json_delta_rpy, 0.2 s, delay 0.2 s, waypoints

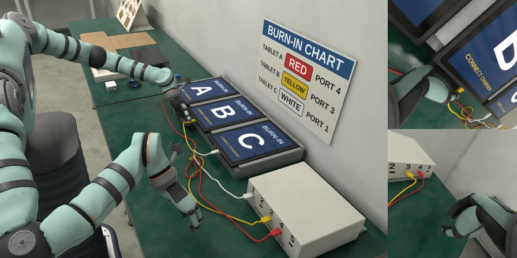R 402 -441 115, 15 5 -99, 33 -94 0, 26, tips 13 20 104, 18 59 105, 3 59 105. L 586 53 45, 19 -98 -9, 0 -9 100, 0, tips 10 -33 104, 18 -45 106, 8 -46 106. Base. Camera 235 -901 720, 29 76 -58, 93 -36 0

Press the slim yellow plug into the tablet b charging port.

{"right": {"position": {"x": 1.3, "y": 0.5, "z": -0.1}, "rotation": {"roll": -0.1, "pitch": 0.1, "yaw": -0.8}, "grip": 0.33, "thumb": {"thumb_x": -0.1, "thumb_y": 0.1, "thumb_z": 0.0}, "index": {"index_x": -0.1, "index_y": 1.2, "index_z": 0.0}, "middle": {"middle_x": 0.2, "middle_y": 0.6, "middle_z": 0.0}}, "left": {"position": {"x": 5.2, "y": 1.2, "z": 1.5}, "rotation": {"roll": -0.1, "pitch": -0.3, "yaw": 0.4}, "thumb": {"thumb_x": 7.6, "thumb_y": -31.2, "thumb_z": -18.5}, "index": {"index_x": -2.3, "index_y": 23.3, "index_z": -12.5}, "middle": {"middle_x": -3.1, "middle_y": 13.5, "middle_z": -7.7}}, "base": {"forward": 0.1, "left": 0.0, "turn_left": 0.0}}
